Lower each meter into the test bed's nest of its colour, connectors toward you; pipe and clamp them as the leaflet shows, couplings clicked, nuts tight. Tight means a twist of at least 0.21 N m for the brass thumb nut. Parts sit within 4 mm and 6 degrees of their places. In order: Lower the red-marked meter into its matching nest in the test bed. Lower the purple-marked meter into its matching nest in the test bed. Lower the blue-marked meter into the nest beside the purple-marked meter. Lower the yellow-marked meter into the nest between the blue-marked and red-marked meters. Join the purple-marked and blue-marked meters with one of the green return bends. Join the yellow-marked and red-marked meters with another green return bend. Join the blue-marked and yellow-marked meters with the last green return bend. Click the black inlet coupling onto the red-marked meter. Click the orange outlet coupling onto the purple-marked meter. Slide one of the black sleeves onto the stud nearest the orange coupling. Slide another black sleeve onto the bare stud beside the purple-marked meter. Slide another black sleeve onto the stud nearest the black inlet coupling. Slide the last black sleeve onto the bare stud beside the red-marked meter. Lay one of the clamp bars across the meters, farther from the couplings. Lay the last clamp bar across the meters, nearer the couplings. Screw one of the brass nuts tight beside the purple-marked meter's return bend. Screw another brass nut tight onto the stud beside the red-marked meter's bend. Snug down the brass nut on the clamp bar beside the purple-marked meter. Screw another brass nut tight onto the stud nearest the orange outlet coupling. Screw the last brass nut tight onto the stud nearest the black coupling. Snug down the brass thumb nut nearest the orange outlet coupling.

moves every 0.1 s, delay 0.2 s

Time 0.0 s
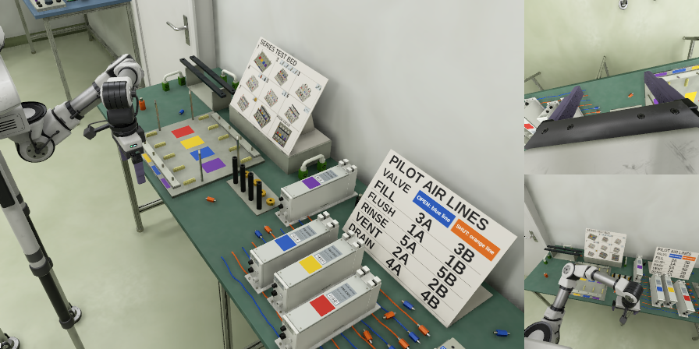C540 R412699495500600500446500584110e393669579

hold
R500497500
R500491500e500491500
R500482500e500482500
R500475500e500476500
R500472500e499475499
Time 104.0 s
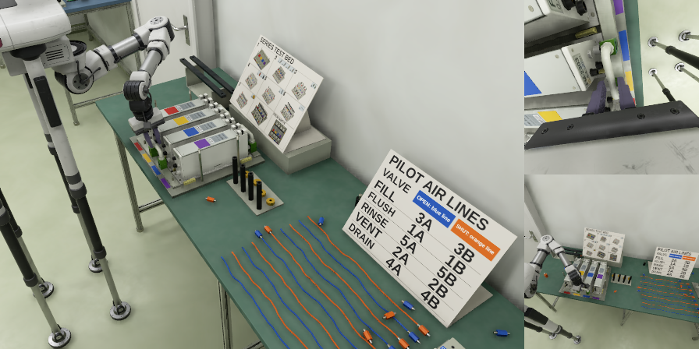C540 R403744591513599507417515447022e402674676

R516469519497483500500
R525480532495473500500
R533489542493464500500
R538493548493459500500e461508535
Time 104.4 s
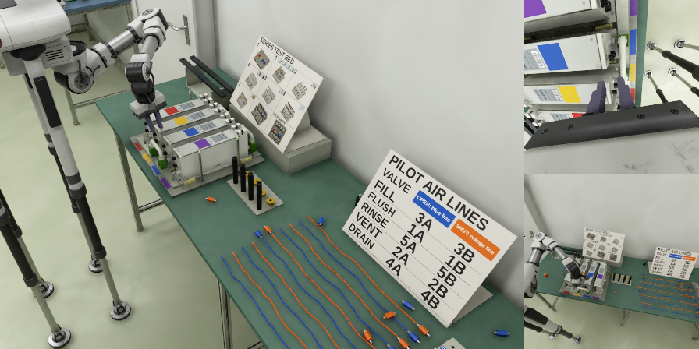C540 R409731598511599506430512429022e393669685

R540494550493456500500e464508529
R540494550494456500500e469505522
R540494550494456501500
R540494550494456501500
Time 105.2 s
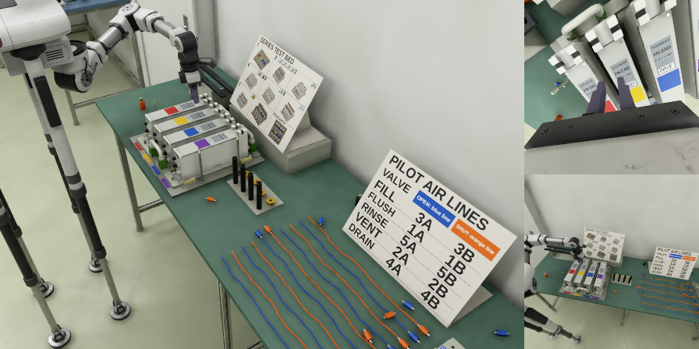C540 R439726636506600498537496407022e372672701

R528499535497469502500
R520503524499479501500
R511507513500489501500
R505509505500495500500
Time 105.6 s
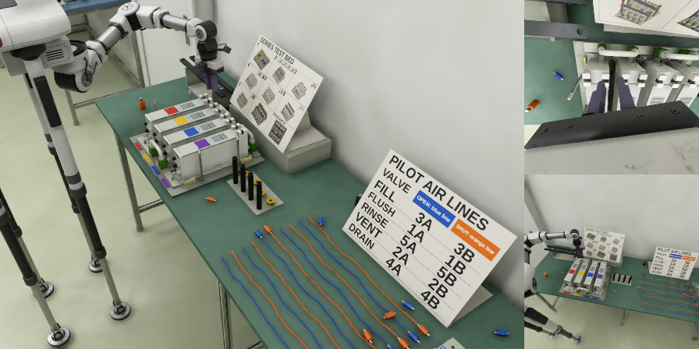C540 R452725653504600494578493438022e371671701

hold
hold
hold
hold
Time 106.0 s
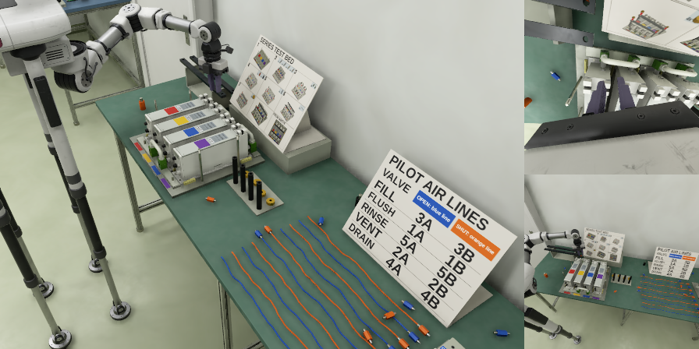C540 R455727655504600494582494444022e372672701

B500498500
B500495500
B500492500
B500490500
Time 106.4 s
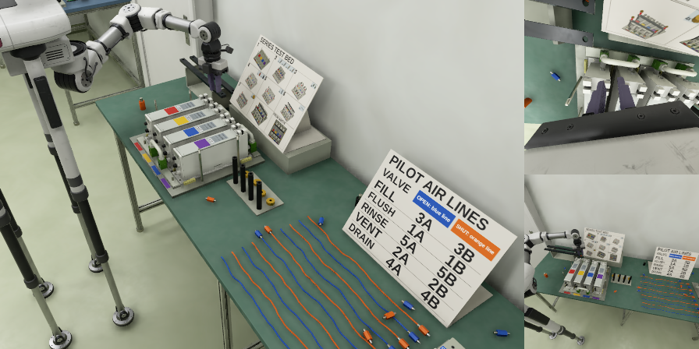C540 R455727655504600494582493443022e373672700

B500487500
B500485500
B500482500
B500479499
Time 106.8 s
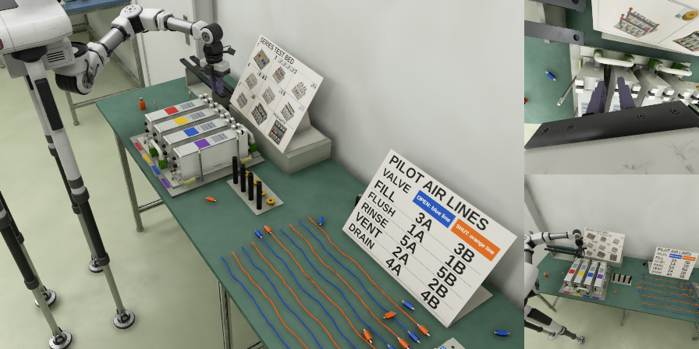C540 R457727651504600494582493443022e374672698

B500477499
B500475500
B500472500
B499469500
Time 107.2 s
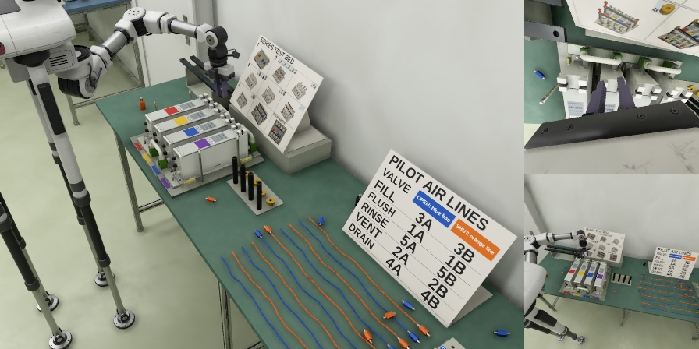C540 R462727643504600494582493443022e379672690

B499467499
B500466499
B500464500
B500462500
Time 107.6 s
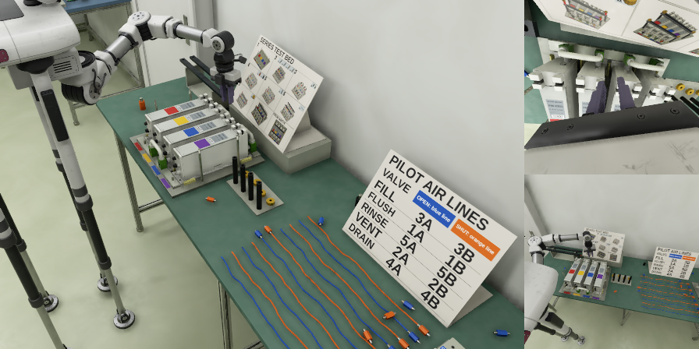C540 R469727632504600494582493443022e386672680

B500460500
B500459499
B499457499
B499456499
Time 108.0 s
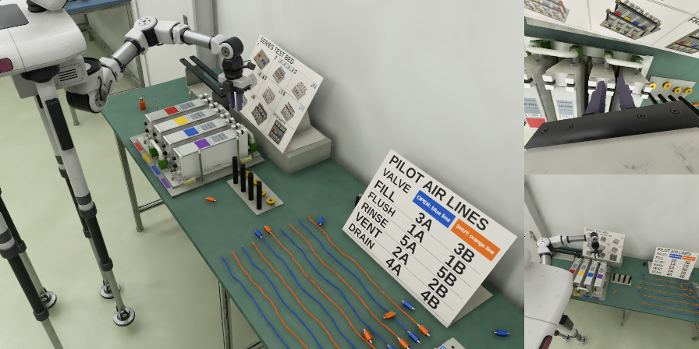C540 R478727619504600494582493443022e394672667

B500455500
B500454500
B500453499
B500452499
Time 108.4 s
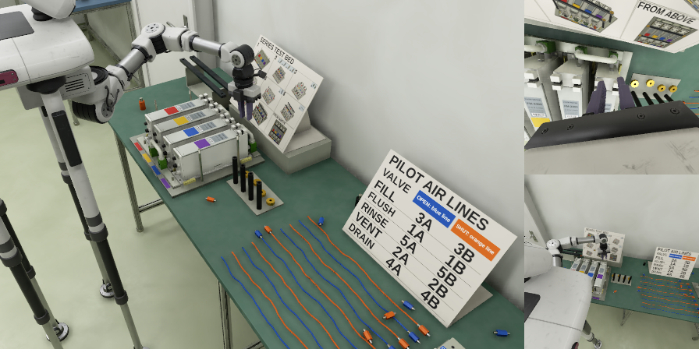C540 R487727603504600494582493443022e404672651

B500452499
B499452500
B499452500
B500451500
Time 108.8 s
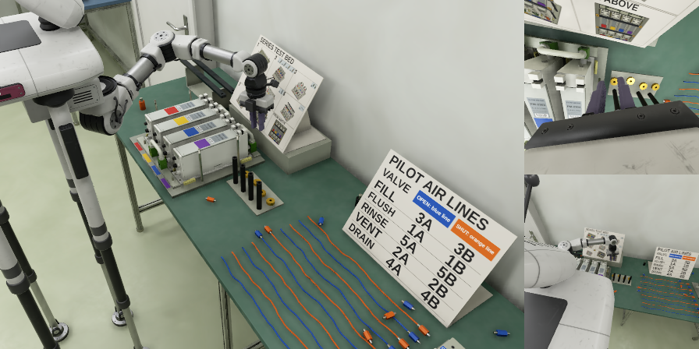C540 R498727586504600494582493443022e415672635

B500451499
B500452499
B499453499
B500453499
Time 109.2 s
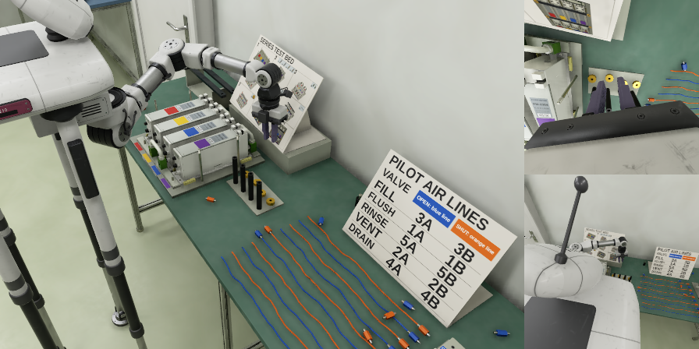C540 R509727569504600494582493443022e426672618

B500453499
B500454500
B499456500
B499457500
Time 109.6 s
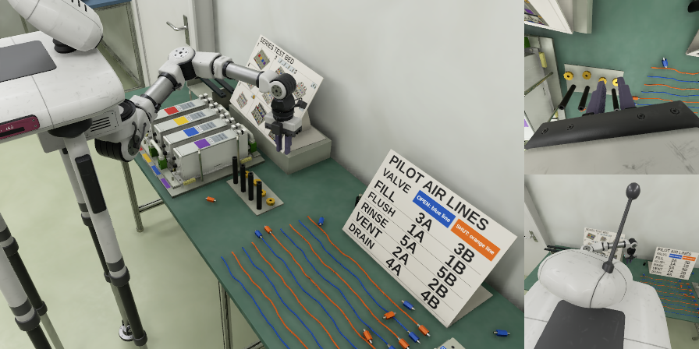C540 R520727552504600494581493442022e436672601

B500458499
B500460499
B500461499
B500463500
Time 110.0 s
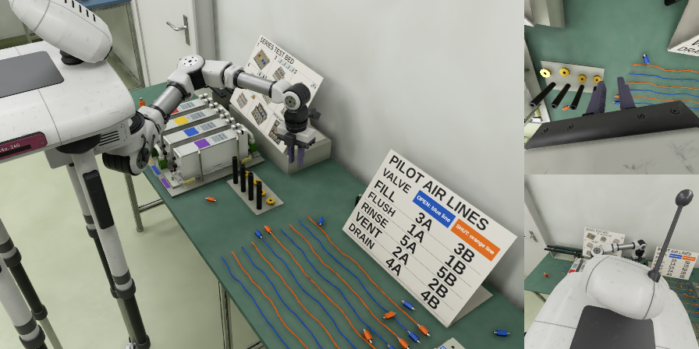C540 R530727535504600494581494442022e448672582

B500465500
B500467500
B499469499
B499471499
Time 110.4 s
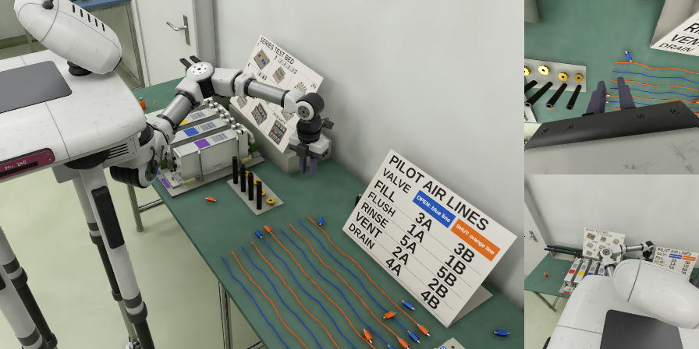C540 R538727523504600494581493442022e456672570

B500474500
B500476500
B500479500
B500481500
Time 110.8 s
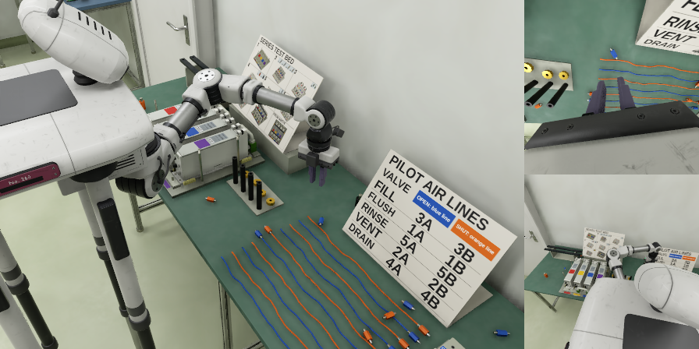C540 R543727514504600494581493442022e461672562

B500484500
B500486500
B500489499
B500491500
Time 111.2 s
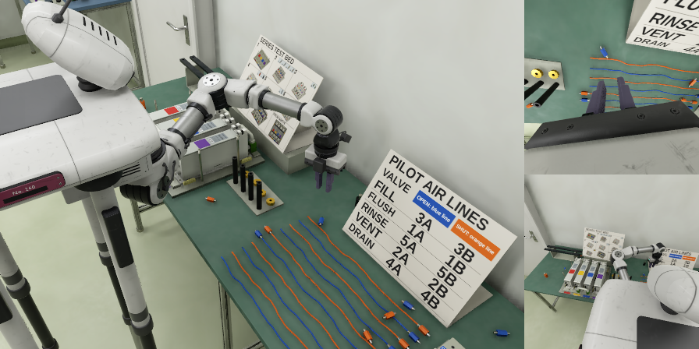C540 R547727507504600494581493442022e466672554

B500494500
hold
hold
hold
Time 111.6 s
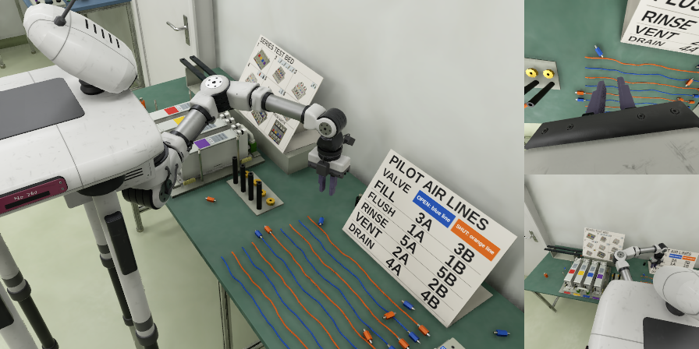C540 R549727505504600494581493442022e467672552

R500495505500498500522
R502492512500495501500
R505499525499490501500
R510511536498486502500
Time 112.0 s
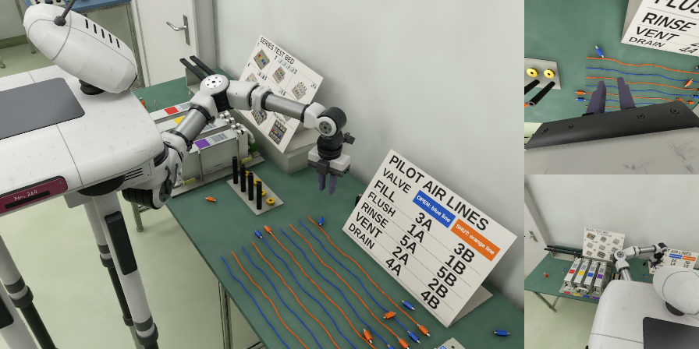C540 R549726506504600494582494444022e467672552

R519520545498482502500
R528523547498479503500
R539523541498478503500
R547524533498478503500
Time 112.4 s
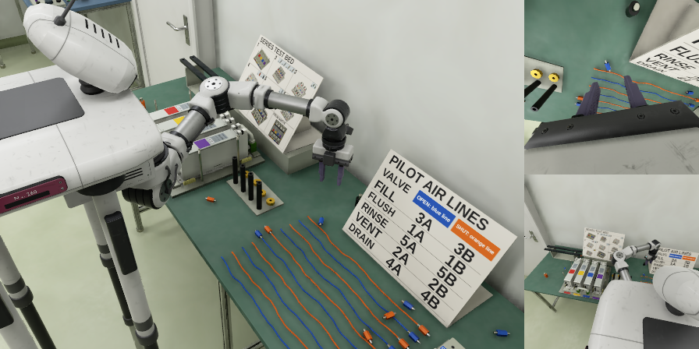C540 R555731521503600492593495463044e466674553

R551524522499478502500
R550525513499480502500
R538524505500486501500
R523524501501492501500
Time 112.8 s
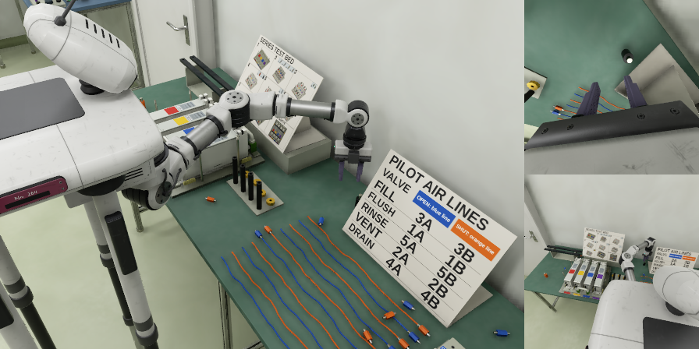C540 R573740534501599489600499493044e480681546

R511519500501496500500
R505513499
R502507500
hold
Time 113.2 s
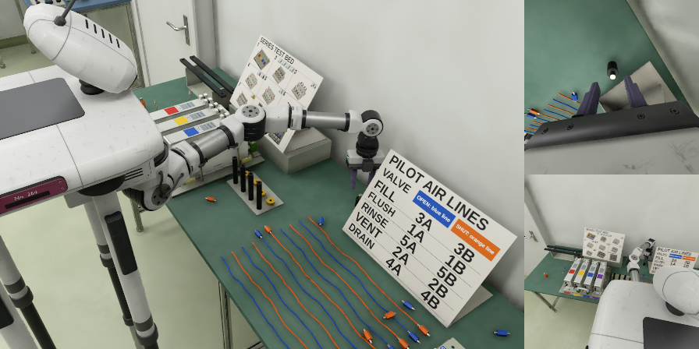C540 R582749534500599489600500504044e492688537

hold
hold
R500506499
R500514499
R500519498
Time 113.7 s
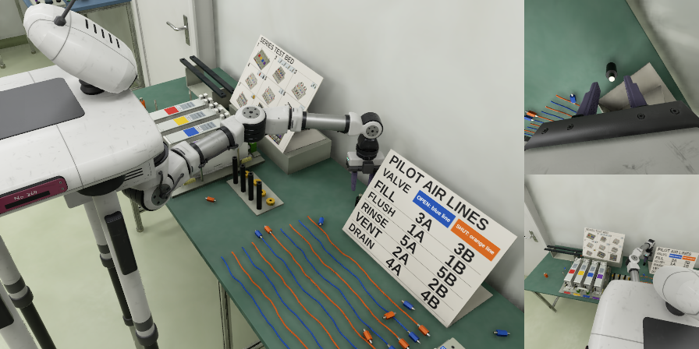C540 R582750534500599489600500504044e492689537

R500519498
R500519497
R500519498
R501515498
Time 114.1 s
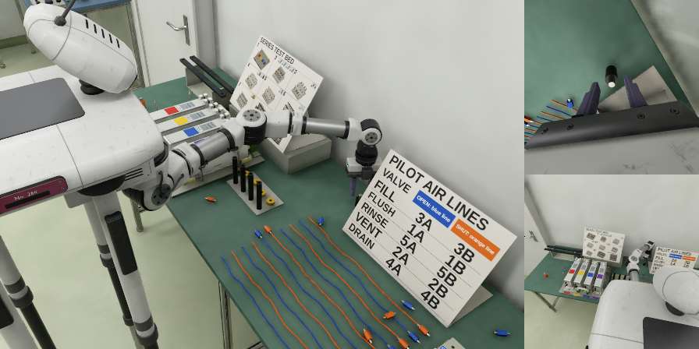C540 R582757534500599490600500504044e492692537

R500511499
hold
R500502500
hold
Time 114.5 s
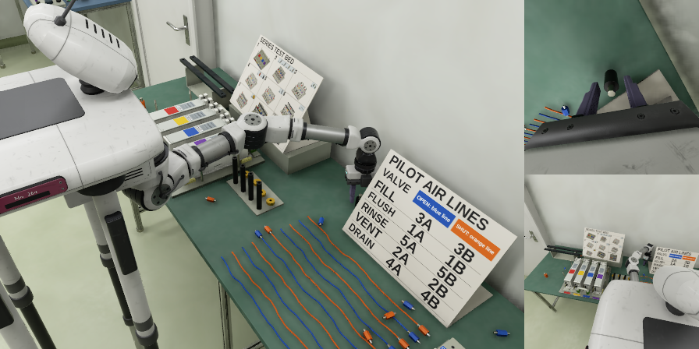C540 R583763533500599489600500504044e492695537

hold
R500500500500499500460
R500500500500499500460
R500500500500500500460
R500500500500500500465
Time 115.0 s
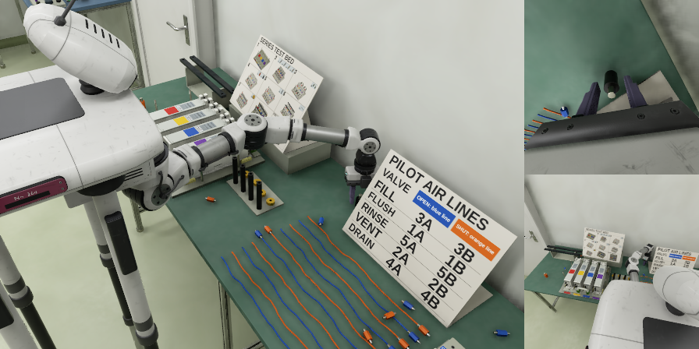C540 R583764533501599489600500505035e492695537

hold
hold
R500498500
R500490501
R500480502
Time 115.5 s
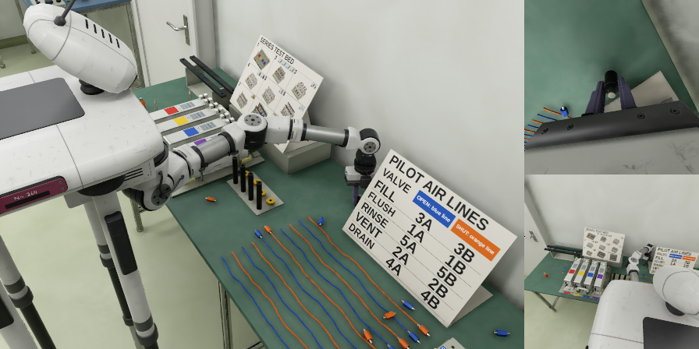C540 R583764533501599489600500505023e492695537

R499473502
R497470502
R490464502500501500500
R481459504500502500500
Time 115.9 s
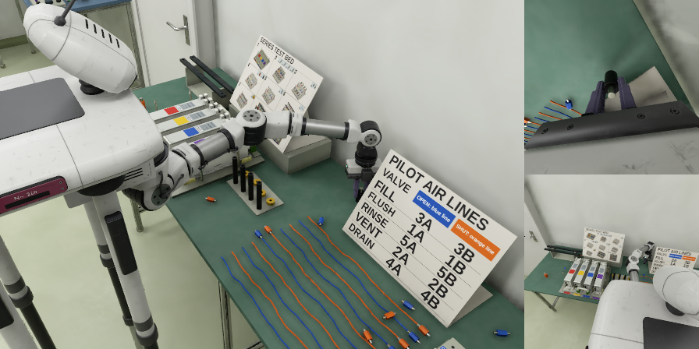C540 R582755533501599490600500505023e492692537

R469460507500504500500
R458466510499505501500
R447475513499506501500
R440482515499506501500
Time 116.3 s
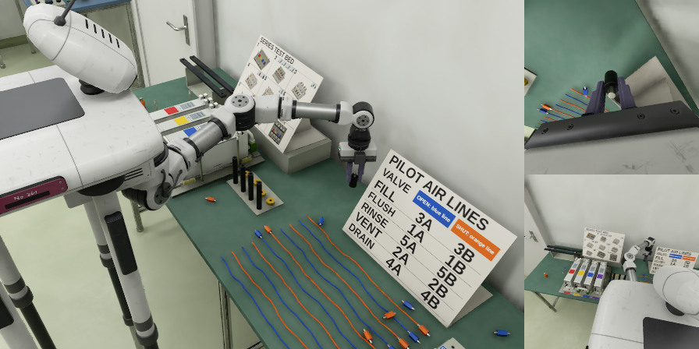C540 R573740535501600490600499501023e484683543

R436489516500507500500e439491529
R435493517500507500500e438496525
R435495518499507501500
R435495519499507501500
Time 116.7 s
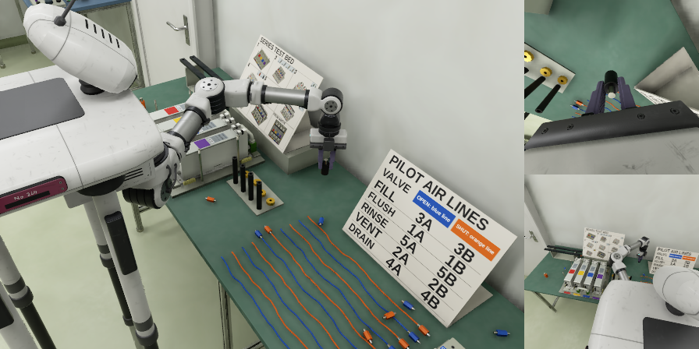C540 R549733542500600491600499492023e462676556

R435495520500508501500
R435495521500507501500
R436495522499507501500
R436495523499507501500
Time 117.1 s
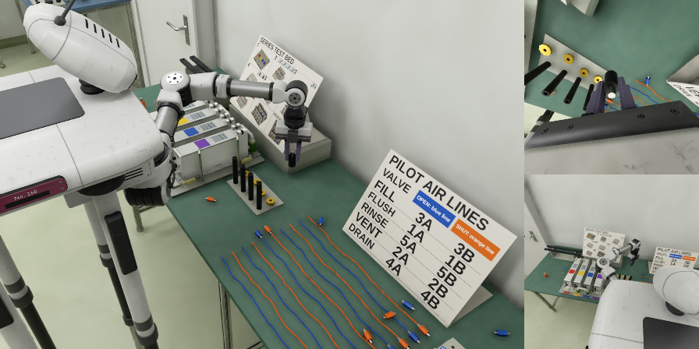C540 R522731550499600491598499482023e436674562

R437494523500507501500
R437494524500507500500
R437494525500508500500e444508486
R438495526500507500500e447508483
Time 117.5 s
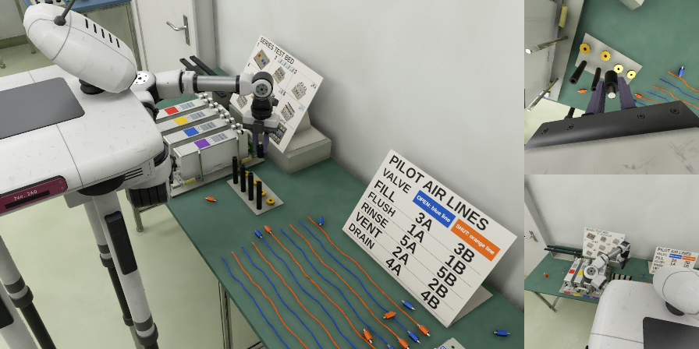C540 R496728559497600491596500472023e410674561

R438495526500507501500
R438495527500507501500
R439495528500507501500
R439494529500507501500e463491473
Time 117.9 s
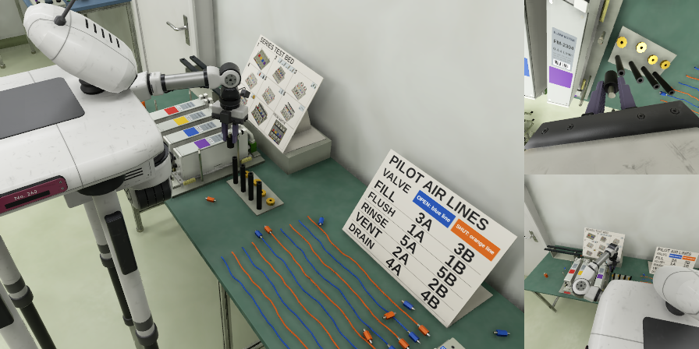C540 R471726570497600491593500463023e387676554

R440494530500507501500e468488473
R440494530500507500500e472493475
R441495531500507500500
R441495532500507501500e481491479
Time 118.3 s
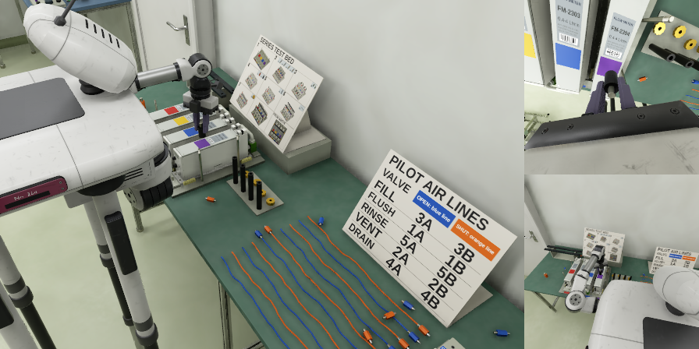C540 R446724581495600492588500453023e372674543

R441495532500507501500e486488482
R442494532500507501500
R442495533500507500500
R443498534500507500500
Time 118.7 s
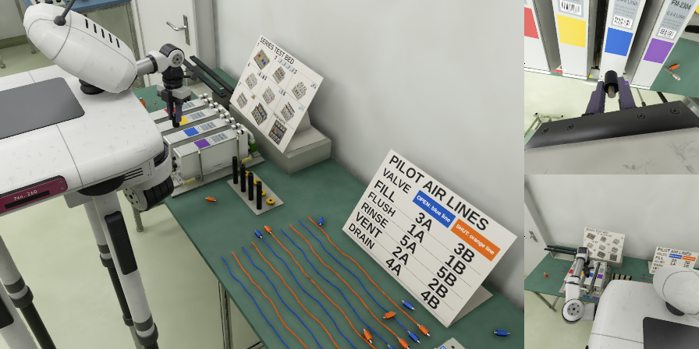C540 R421721595494599492583500445023e363672535

R446505533500507501500
R451513531500507501500
R460524526501505501500
R470534521501504500500
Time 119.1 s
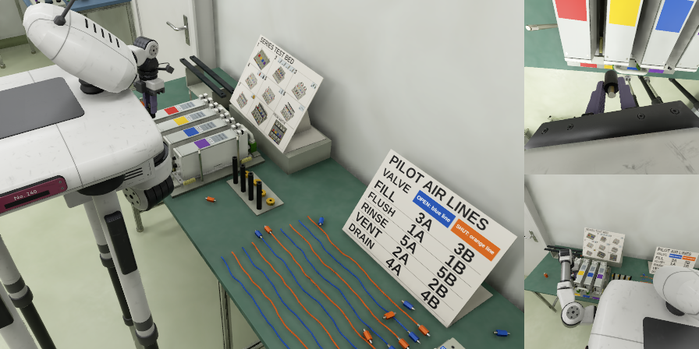C540 R398722608494599491578499437023e361673533

R481545514
R490551508500502501500
R497546503
R500536501
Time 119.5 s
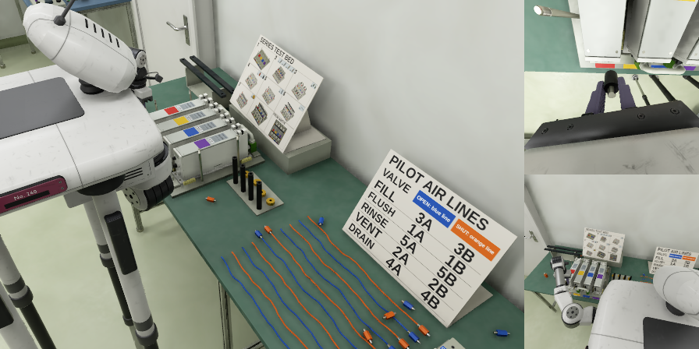C540 R387737616493599492575499433023e361681535

R501524500
R501516500
R500508500
hold
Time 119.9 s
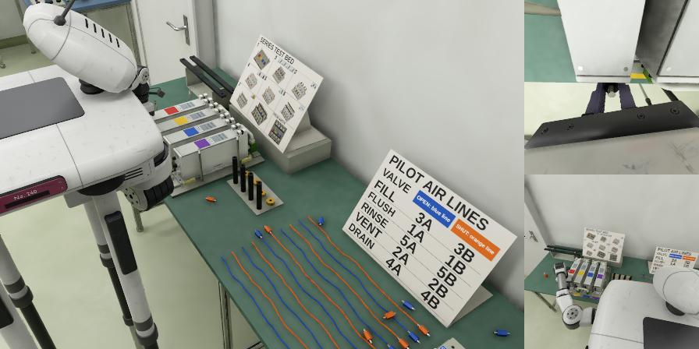C540 R386750616492599492574500433023e360688535

hold
hold
R501505500
R502511501501500499500
R502513501
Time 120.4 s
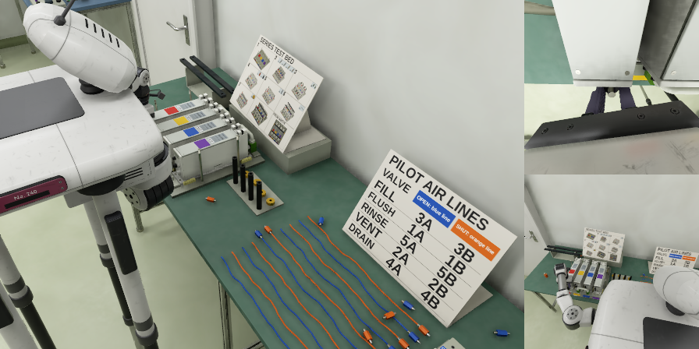C540 R386752616492599492574500433023e360689535

R500510500
R500509500500500500500
R500511500
R500512500
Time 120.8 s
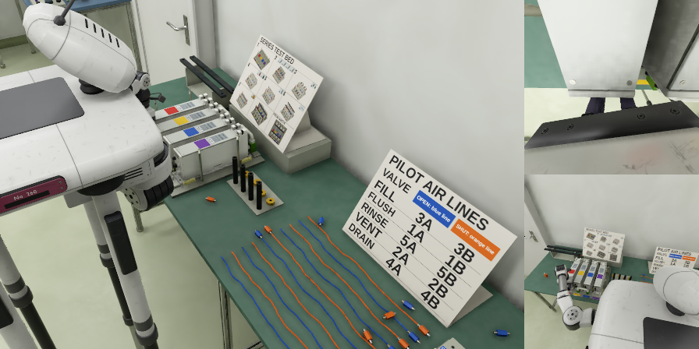C540 R387756616493600493574500433023e360691535

R500513500
hold
hold
hold
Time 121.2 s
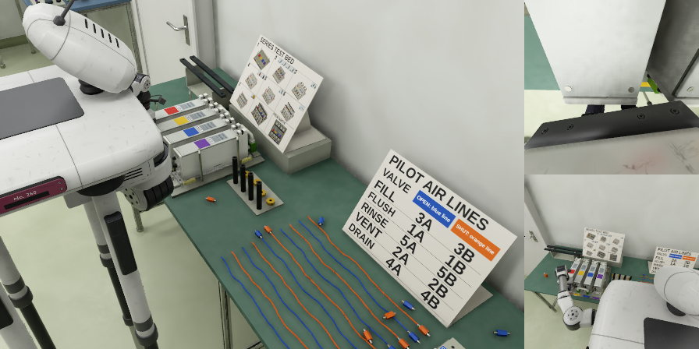C540 R387758616493600493574501433023e360692536

R500504500
R500500500
hold
hold
R500499500500500500517
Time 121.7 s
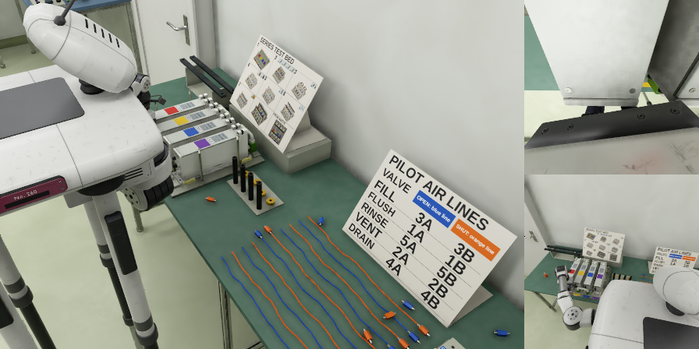C540 R387758616493600493574500433023e360692536

hold
hold
hold
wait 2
R500499500
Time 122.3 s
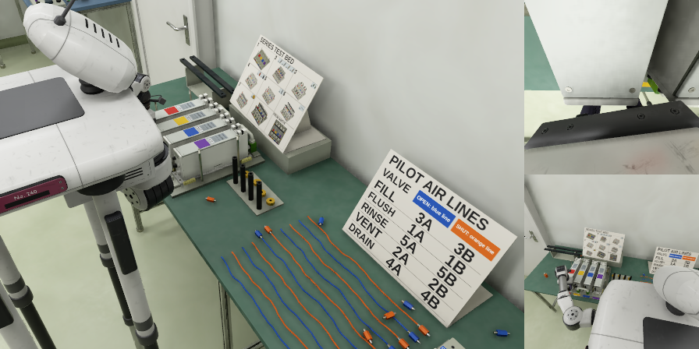C540 R387758616493600493574500433040e360692536

R500490500
R500478500
R500464500
R501456499500501500500
